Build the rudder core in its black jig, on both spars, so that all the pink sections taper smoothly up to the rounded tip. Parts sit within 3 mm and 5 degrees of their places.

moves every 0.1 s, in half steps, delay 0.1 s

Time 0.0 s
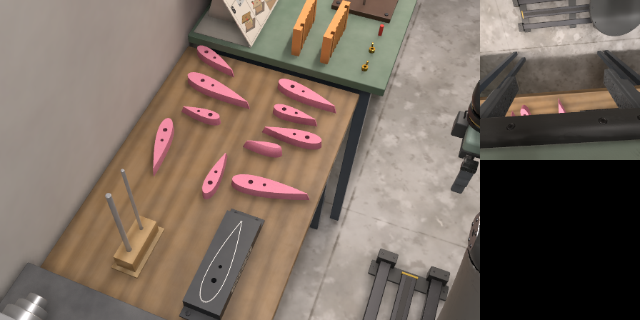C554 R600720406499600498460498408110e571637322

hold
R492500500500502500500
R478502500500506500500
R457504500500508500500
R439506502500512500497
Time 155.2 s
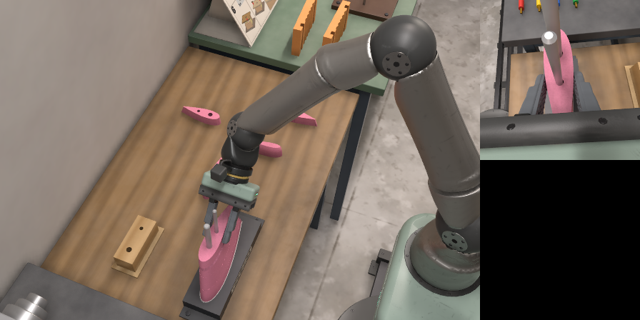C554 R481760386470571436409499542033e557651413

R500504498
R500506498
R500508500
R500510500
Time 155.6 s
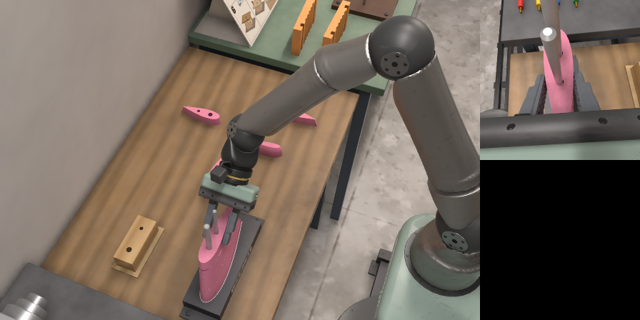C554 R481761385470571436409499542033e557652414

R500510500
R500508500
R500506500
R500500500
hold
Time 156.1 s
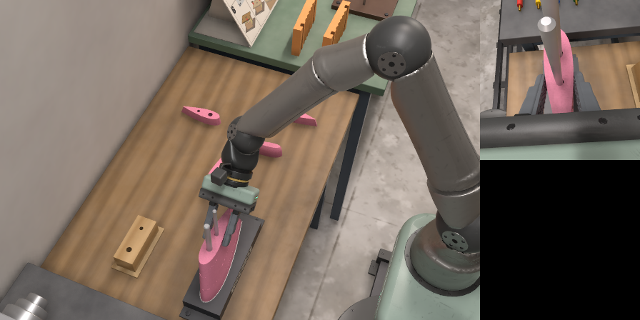C554 R480762385470570436409499542033e556653414

hold
hold
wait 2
R500500498500500500522
hold
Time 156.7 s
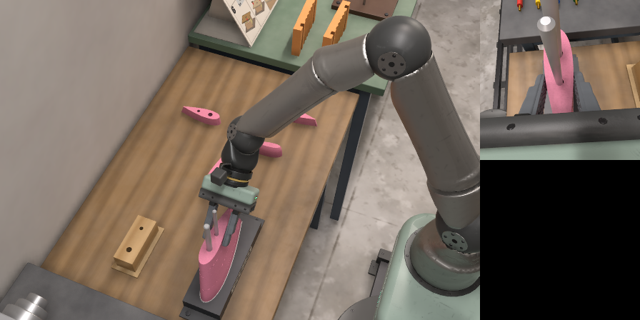C554 R480762385470571436409499542045e556653414

hold
hold
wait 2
R504492509
R508482521
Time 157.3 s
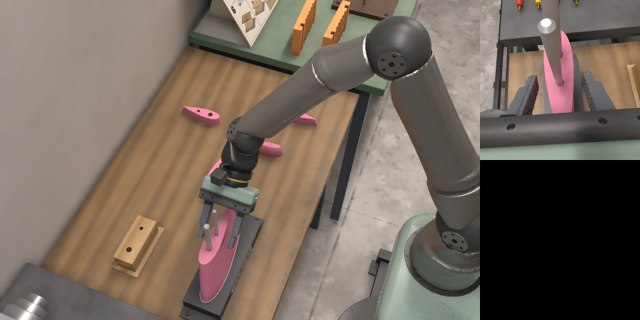C554 R481762386470571436409499542055e556652414

R512474530
R513472534500498500500
R514476540
R517484546
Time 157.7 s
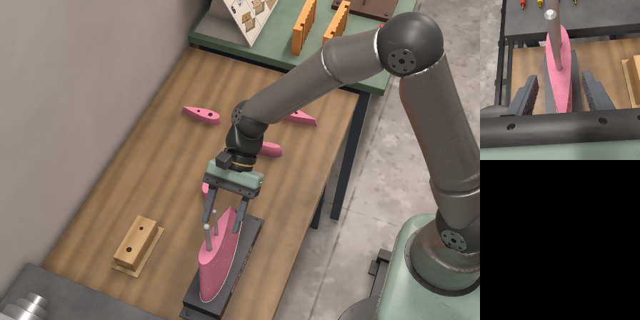C554 R484756394470571436409499541055e561650414

R515492554
R511500565
R503504575
R495506578
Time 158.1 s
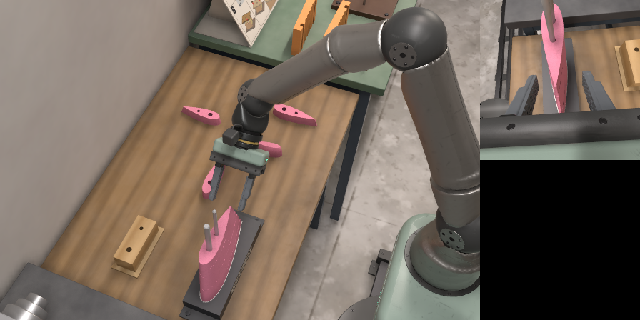C554 R486755408470571436409499541055e562652419

R488508582
R486510584
R484514583
R481522579
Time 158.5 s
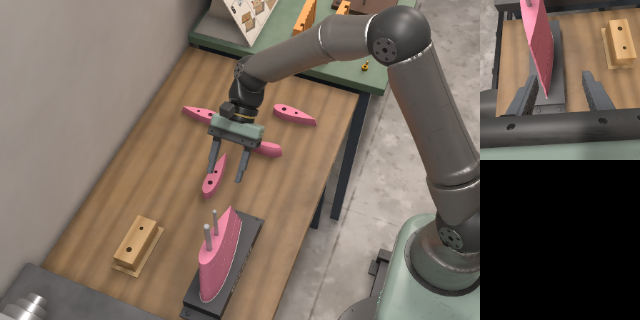C554 R483757426471571435409499541055e558659428

R482534573
R483542567
R484552562
R483558558500500500500
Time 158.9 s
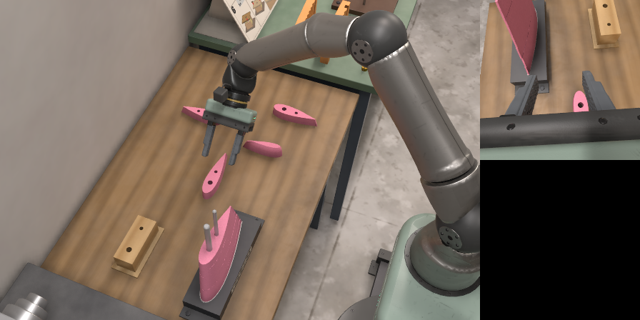C554 R479766442471571435409500541055e552670438

R485558548
R489556537
R491550524
R493542516502500500503
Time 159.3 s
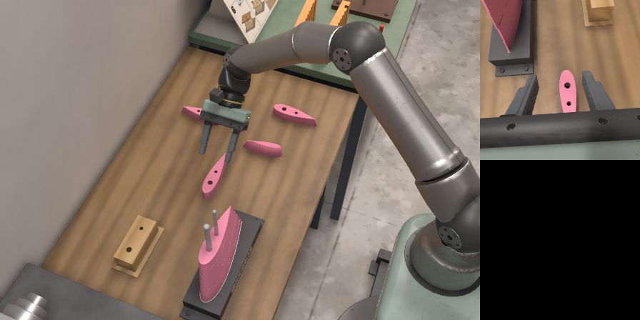C554 R477779450471570435409500540055e547682444

R494538509
R493538507500500500496
R495534505
R498526502
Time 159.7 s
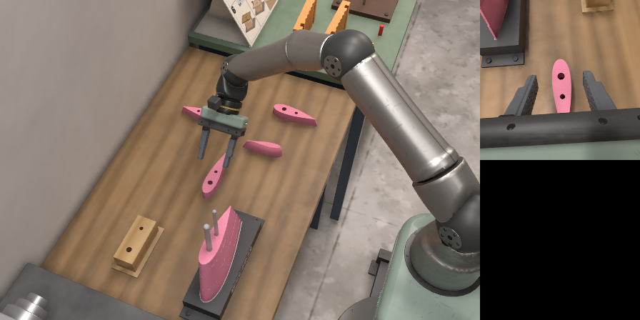C554 R475786452472571435408500540054e545687446

R498512502
hold
hold
hold
hold
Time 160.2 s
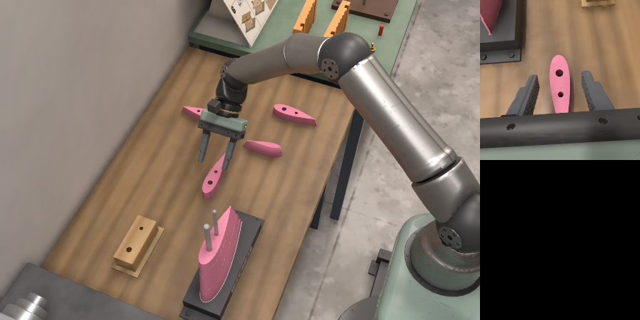C554 R475789452471571435408500540054e544690447

hold
R502506498
R502514498
R502520498
R502524498
R502528498
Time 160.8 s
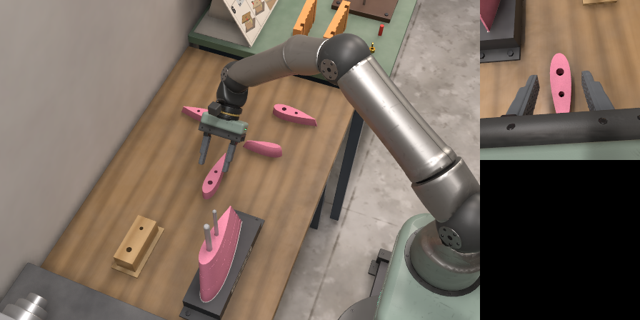C554 R475792452471571435408500540054e544692448

R502530498500500500503
R500530500
R500530500500500500492
R500528500
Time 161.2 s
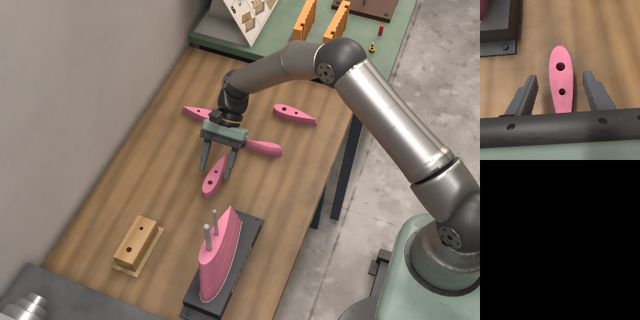C554 R476798452471571435408500540057e543695449

R500522500
R500518498
R500512500
R500506500
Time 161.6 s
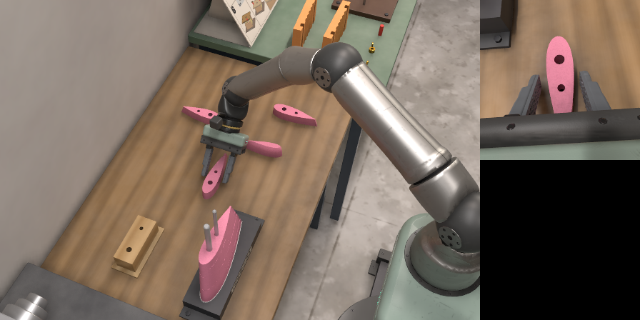C554 R476803451472571435408500540049e542699450

R500502500500500502503
hold
R500500500500500500496
hold
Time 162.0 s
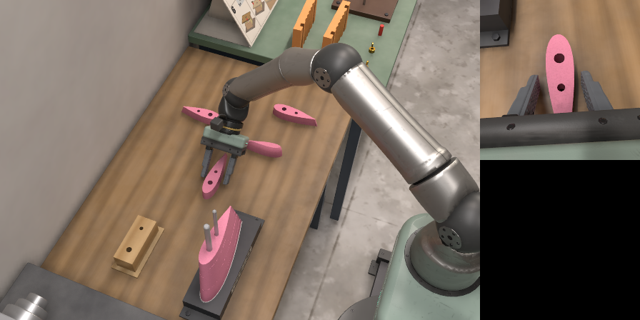C554 R476804451471570435408499540052e542699450

hold
R500500500500500500460
R500500500500500500460
R500500500500500500490
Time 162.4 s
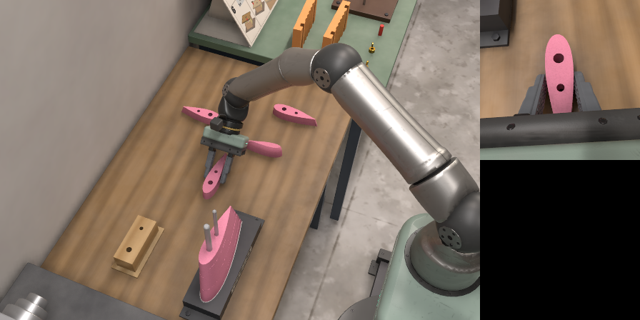C554 R476804451471570435408499540032e542699450

R500500500500502500490
R500500500500502500490
hold
hold
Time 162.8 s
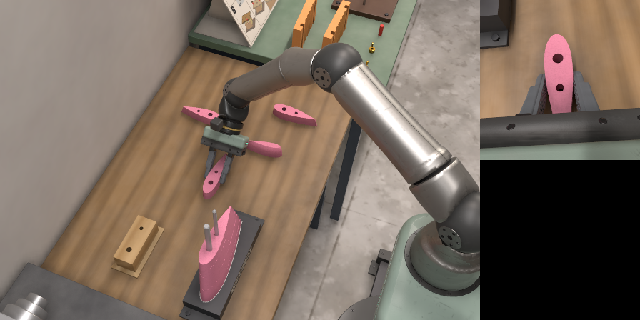C554 R476804451471570435409499541032e542699450

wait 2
R500484500
R502470500
R504458499
R504450499
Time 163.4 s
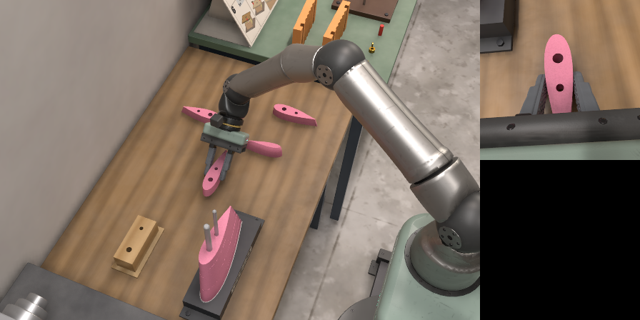C554 R476798451470571436409499541032e543695449

R500442500
R499438496
R500430492
R504418489
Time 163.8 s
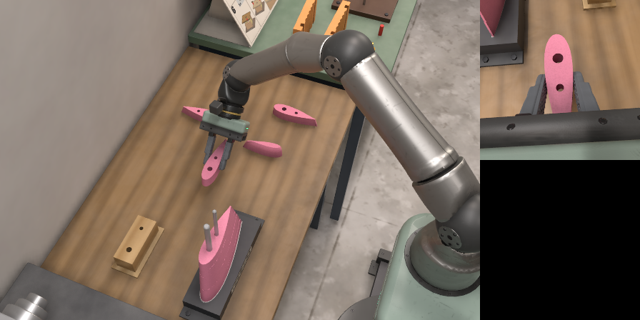C554 R476784450470571436409499541032e546685446

R507412484
R508412480498500500500
R509416474
R512420469
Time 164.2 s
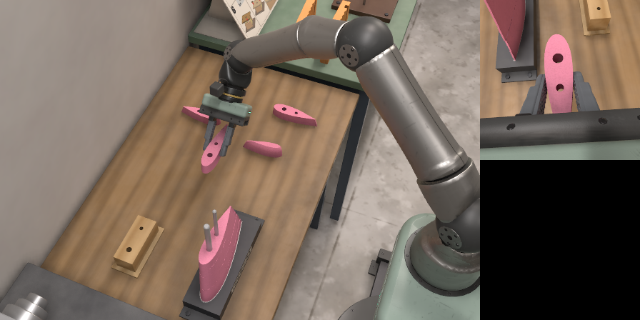C554 R478765446470570435409499541032e551672439

R511422465498500500500
R511422463496500501500
R514424458
R517426454
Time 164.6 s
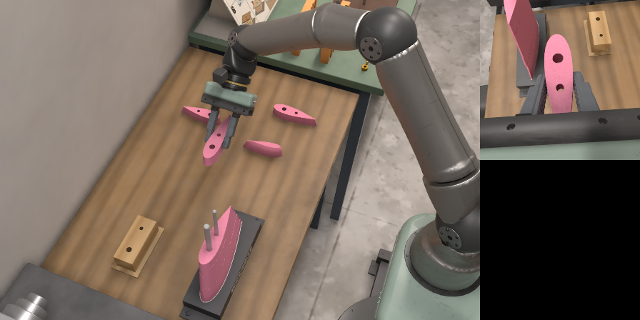C554 R481747438470569434409499542032e558660430

R517430450
R514434446498498500500
R512440438
R511448433
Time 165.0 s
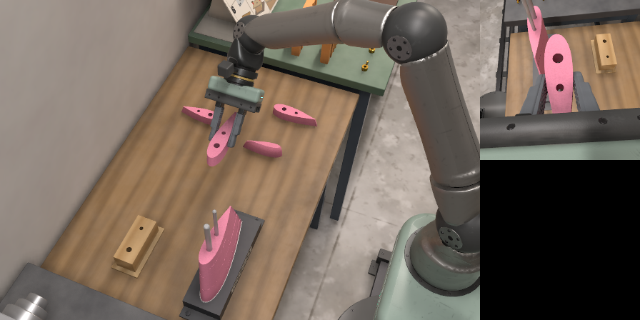C554 R484732425470569434409499541032e565650419

R508466429498500500500
R503482432
R501492433498500500500
R499496433
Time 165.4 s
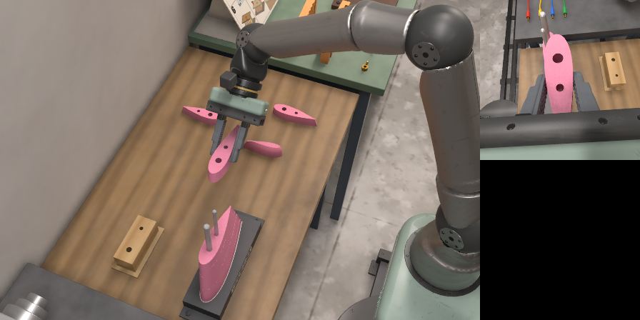C554 R485727410469568433409500541032e570645410

R495496436498500500500
R492496436
R490498439498502500500
R488496441
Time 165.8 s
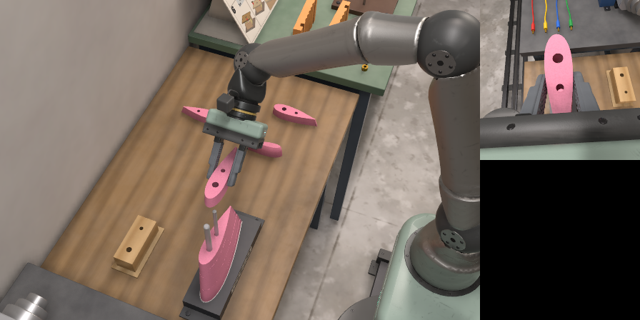C554 R484727397469567433409500541032e571643406

R489498453
R489502463
R491508473
R490514482
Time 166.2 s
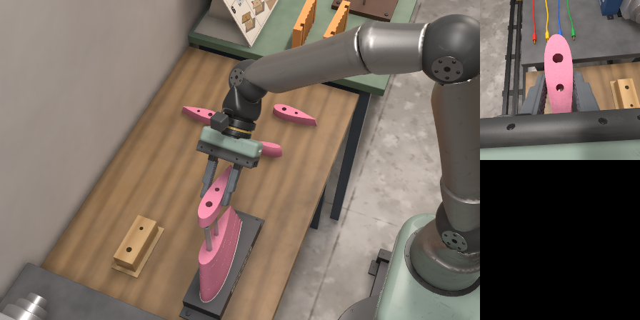C554 R481727386469567432409500542032e571642402

R491518485
R494516489
R497508495
R500502498
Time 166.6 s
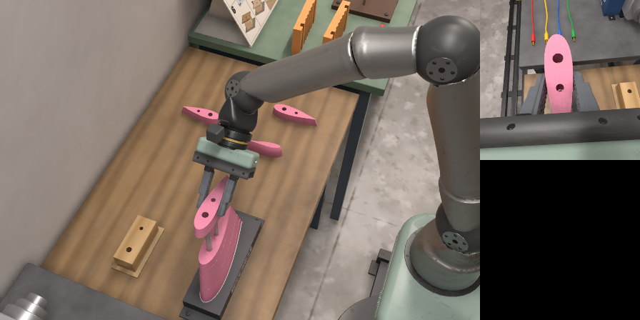C554 R480730384469567432409500542032e570643402

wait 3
R500502500
R500504500
R500506500
R500508500502500500500
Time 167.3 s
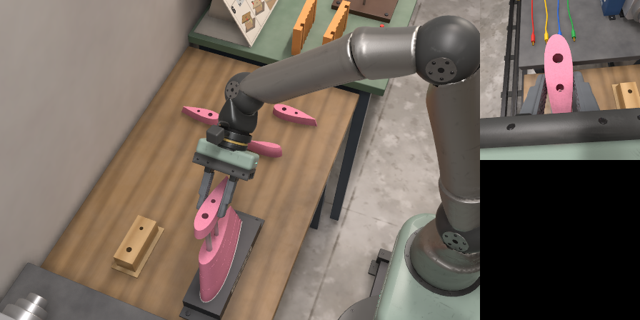C554 R480731384469567432409500542032e569643403

R502510500504500499500
R502510500504500499500
R500510500505500497500
R500512500505500497500
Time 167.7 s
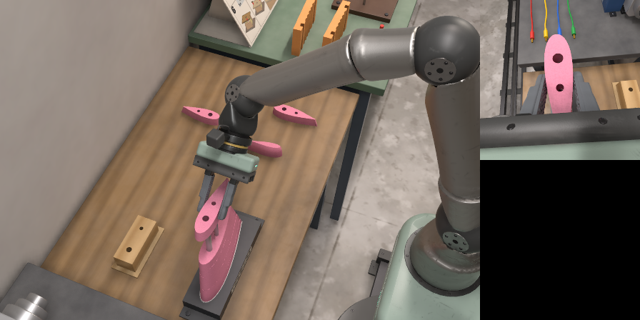C554 R480733384469569434409500542032e569643402

R500512500504500499500
R500512500
R500512500
R500510500
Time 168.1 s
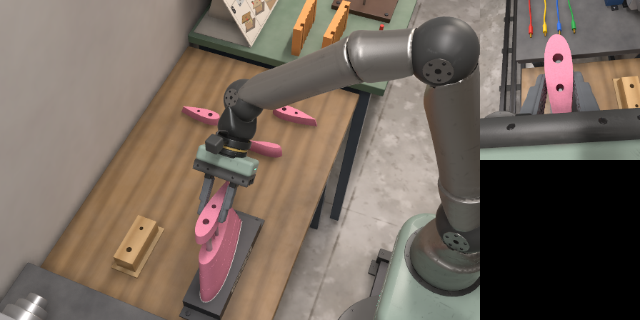C554 R480736384470571436409499542032e568643403

R500510500
R500510500e498504511
R500508500
R500506500
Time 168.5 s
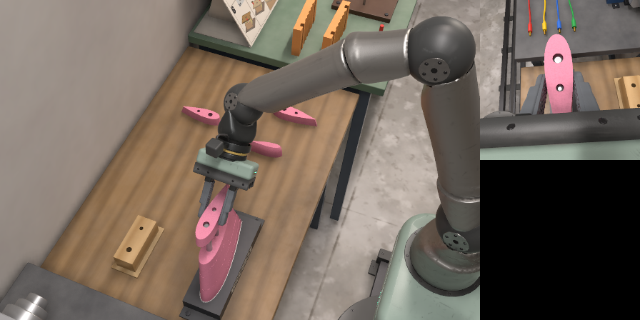C554 R480738384470571436409499542032e567644404

R500506498
R500504500
hold
hold
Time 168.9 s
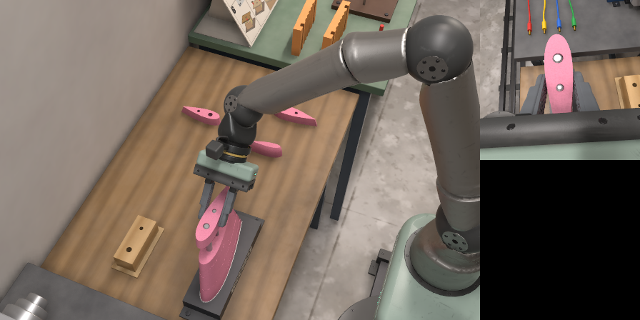C554 R480739384470571436409499542032e567644405

R500506500
R500514500
R500524500
R500530500
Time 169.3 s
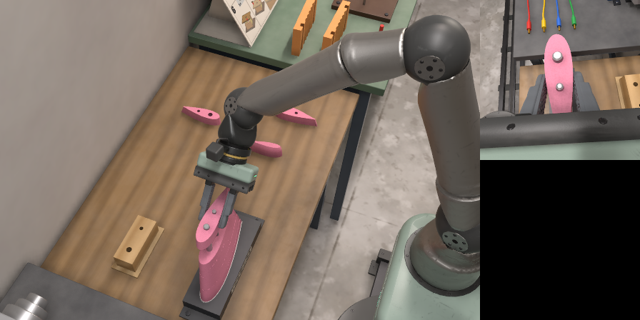C554 R480742384470571436409499542032e565645406

R500534500
R498538500
R498536500
R500528500
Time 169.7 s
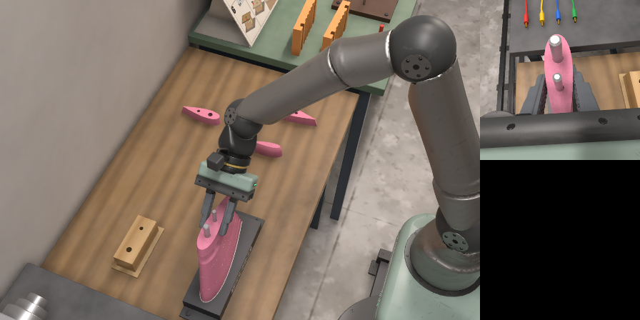C554 R479750384470570436409499542032e561648409

R502520500
R500514500
R500508500
hold
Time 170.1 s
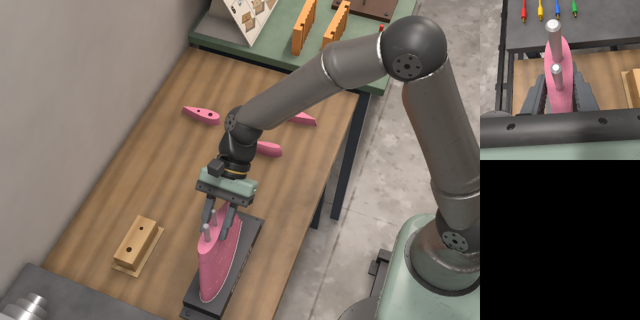C554 R480753384470571436409499542032e560649410

hold
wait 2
R500502500
R500504500
R500506500
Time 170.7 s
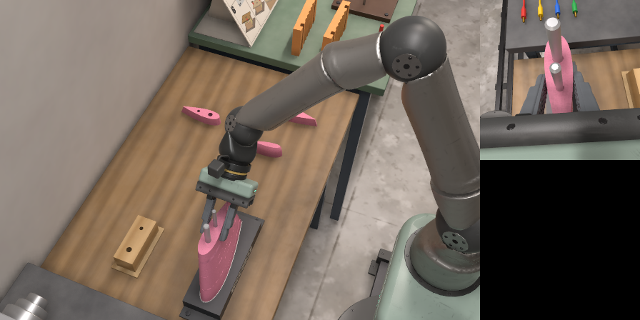C554 R480754384470571436409499542032e560649410

R500506500
R500508500
R500510500
R500508500
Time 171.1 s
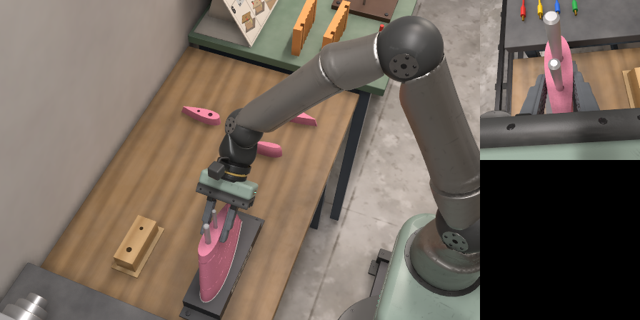C554 R480756384470570436409499542032e559650411

R500506500
R500500500
hold
hold
hold
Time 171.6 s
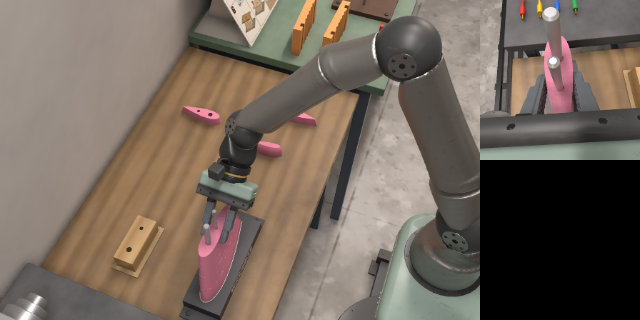C554 R480756384470571436409499542032e559650411

hold
hold
R500500500500500500522
hold
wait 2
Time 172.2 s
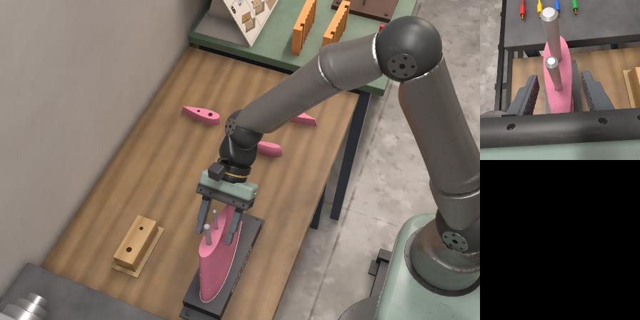C554 R480756384470571436409499542054e559650411

hold
hold
R504492509
R508484521
R512476530
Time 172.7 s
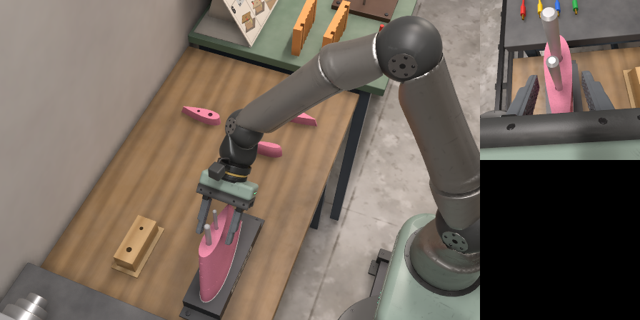C554 R480755385470571436409499542054e560649411

R515474536
R518476541
R517480546500502500500
R518490551500504500500
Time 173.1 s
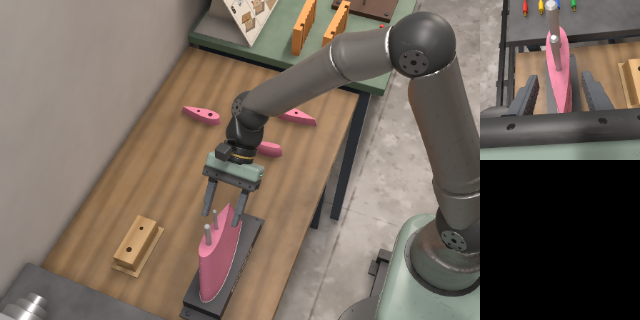C554 R484749394470571436409499542054e564647411

R521498557500508500500
R524502569500516500500
R526504579500522500500
R526504579500526500500
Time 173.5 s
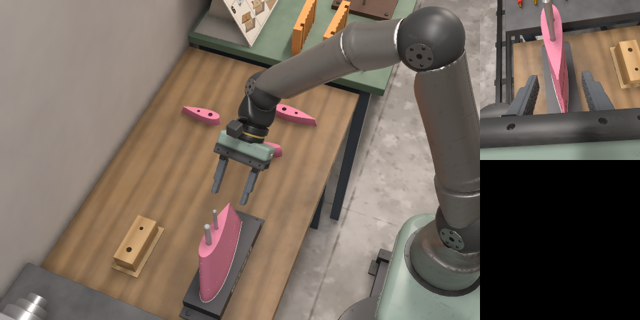C554 R489749408464571439414499551054e569647414

R522506571500530498500
R521506563500530500500
R518508562500530500500
R519510557500530500500
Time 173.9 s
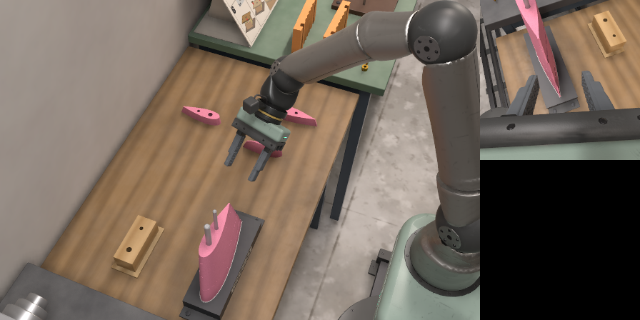C554 R493750423451570449427499569054e573646416

R519510553500530500500
R519510553502530500500
R517510554502530500500
R521510555500530500500
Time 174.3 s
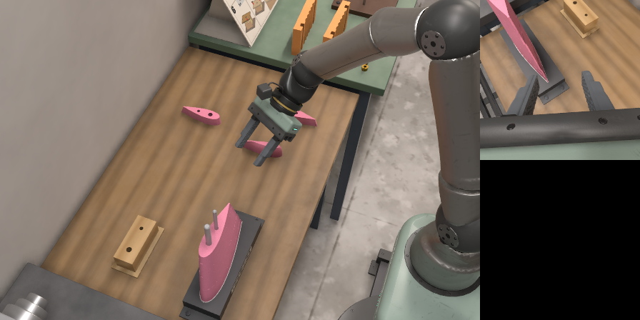C554 R497752436440571462445499584054e576645416

R524510559500530500500
R525512562500530500500
R525514564500530500500
R525516566500530500500
